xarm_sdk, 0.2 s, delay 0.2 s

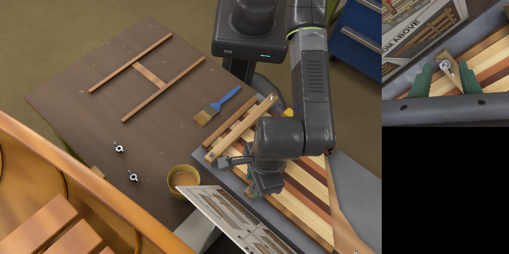R 708 22 84, 0 0 -100, -93 -38 0, 40. Base. Camera 1040 -97 846, -52 -6 -85, -14 99 2
arm.set_servo_cartesian([707.6, 21.8, 83.9, 179.7, 0.0, -67.8])
arm.set_gripper_position(308)
base.move(0.0, 0.0, 0.0)

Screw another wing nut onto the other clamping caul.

arm.set_servo_cartesian([706.8, -22.3, 112.2, 179.7, 0.0, -56.2])
arm.set_gripper_position(262)
base.move(-0.1, -0.1, 0.0)
